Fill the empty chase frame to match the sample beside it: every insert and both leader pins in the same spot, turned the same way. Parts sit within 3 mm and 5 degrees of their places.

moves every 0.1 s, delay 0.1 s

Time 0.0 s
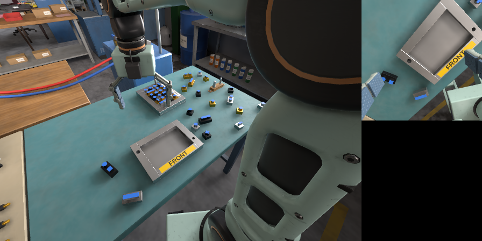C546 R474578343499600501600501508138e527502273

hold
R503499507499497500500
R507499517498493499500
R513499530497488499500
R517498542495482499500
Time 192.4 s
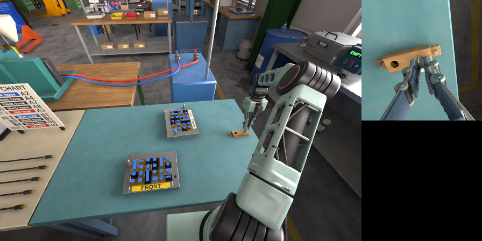C546 R602658393502599486599500514011e579549327

R500484500
R500471500e500488492
R500477499
hold
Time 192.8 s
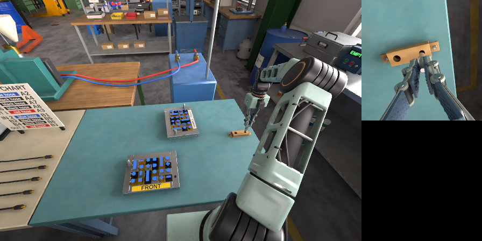C546 R602650393502599487599500514010e579546326

hold
hold
R485498490
R469496479
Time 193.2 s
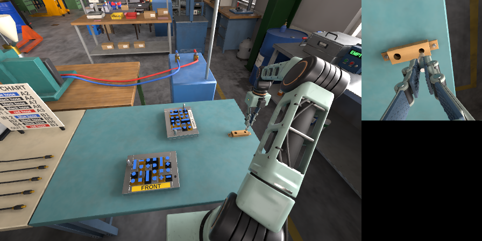C546 R601650392502599486599500514010e579545325

R456493471
R449493466
R447493465
R446493464
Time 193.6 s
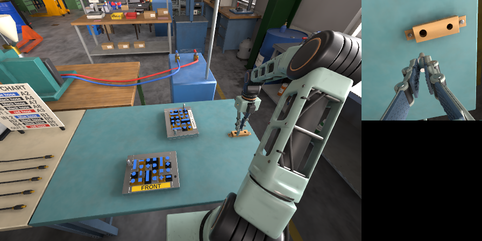C546 R582648379503599487599499514010e572531317

R446494464
R446495464
R448495465e479481482
R447495464e479482482
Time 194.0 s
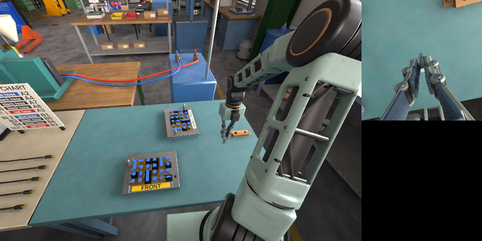C546 R559645364502599487599499514010e561519309

R446495464e477484483
R446496465
R446498465
R447498466
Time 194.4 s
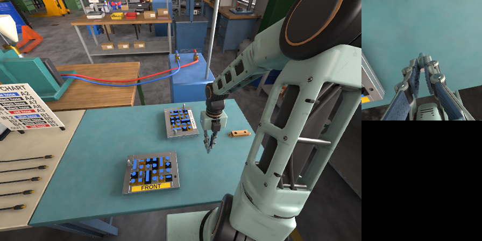C546 R535644348502599487599499514010e550511300

R447499465
R447500464
R449501467
R453503470
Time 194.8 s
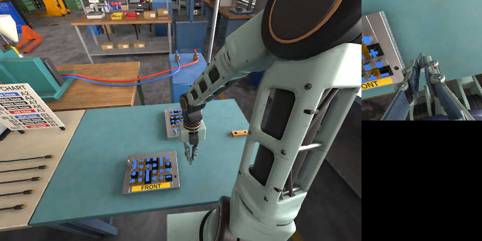C546 R509644331502599487599499514010e538507293

R463506476
R472509482
R486510492
R496510498
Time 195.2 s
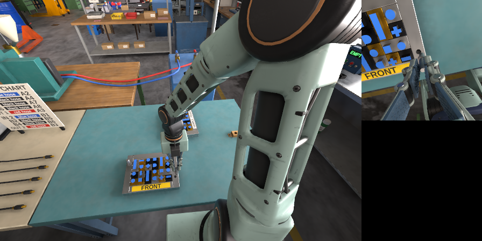C546 R497647323502599486599500514010e533507294

R500507501500501500500
R500504500
hold
hold
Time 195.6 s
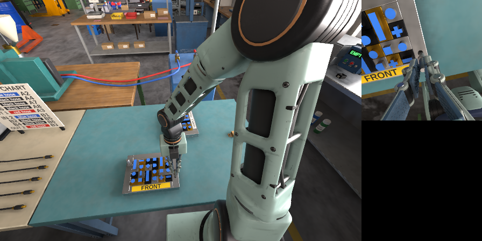C546 R497650323502599486599500513010e533509298

hold
R499501500
R498504500
R499508501e501505510
R500510500
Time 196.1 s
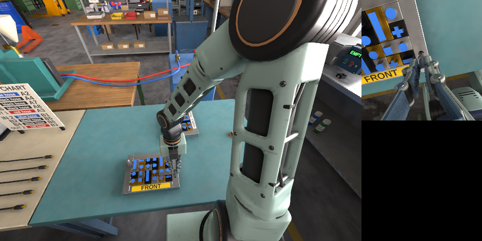C546 R496651323502599486599500513010e532509299

R500512500
R500512500
R500510500
R500507500
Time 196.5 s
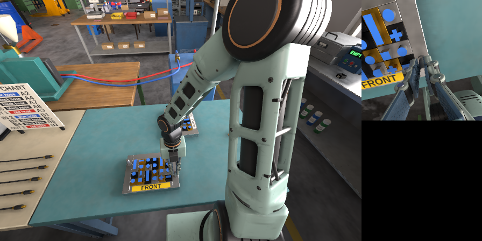C546 R496656323502599486599500513010e532512304

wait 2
R500501500500500500540
R500501500500500500540
R500501500500500500540
R500501500500500500540
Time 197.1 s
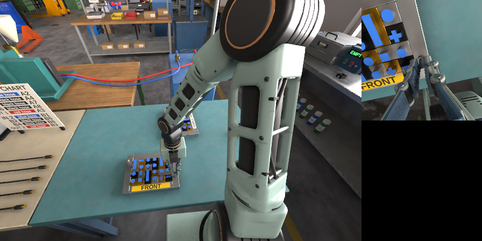C546 R496657323502599486599500513010e531513305

R500501500500500500540
R500500500500500500540
R500500500500500500540
R500500500500500500540
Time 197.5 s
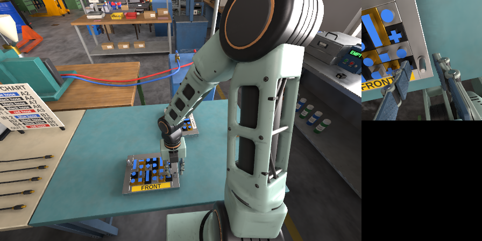C546 R496657323502599486599500513050e531513306

R500500500500500500540
R500499500500500500540
R500500500500500500540
R500500500500500500538
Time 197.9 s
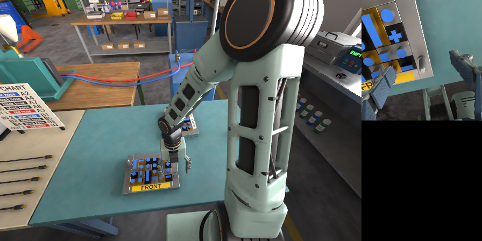C546 R496657323502599486599500513107e531513306

hold
hold
hold
hold
R500497500
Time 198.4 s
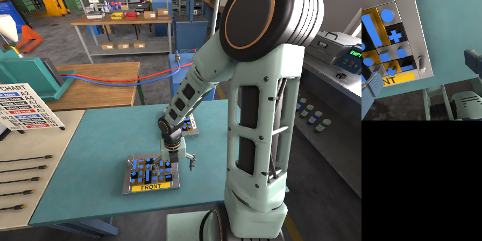C546 R496657323502599486599500513138e531513305

R500487500
R499477500500498500500
R494474502498489499500
R488475505495479499500
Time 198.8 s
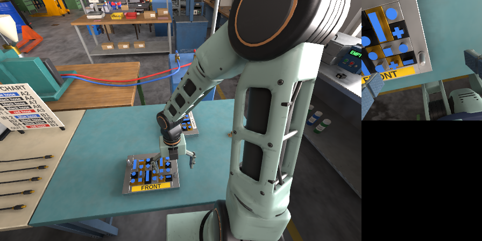C546 R496650323502599486599500516138e532510301

R483476508492470497500
R480476508491464496500
R477477509492460495500
R478478510493460494500e485515524
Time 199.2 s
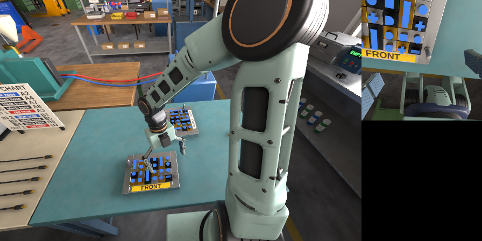C546 R488639326515597480581500559138e531511303

R478480510494461493500
R481485509495466493500
R484490507497472493500
R488495505498479495500
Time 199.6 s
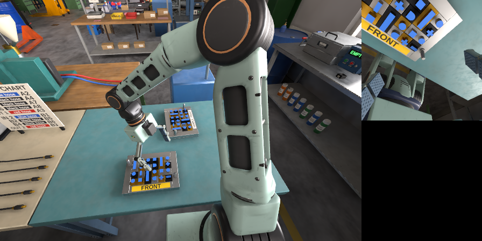C546 R480631330534593485538500592138e524517311

R494499502499489497500
R498500501500496499500
hold
hold
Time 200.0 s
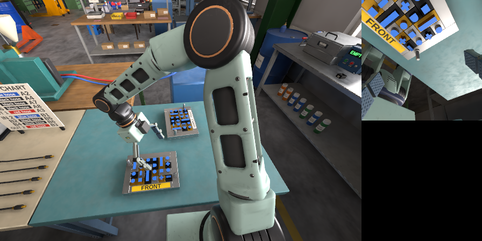C546 R477631331540591490524500597138e519519313

hold
hold
hold
hold
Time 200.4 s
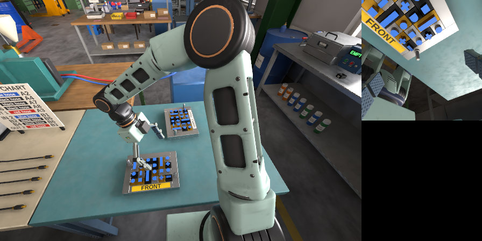C546 R477631331540591490525500597138e519519313

hold
hold
hold
hold
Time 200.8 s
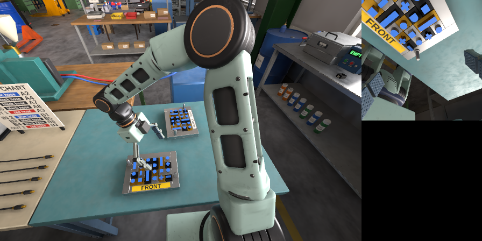C546 R477631331540591490525500597138e519519313

done
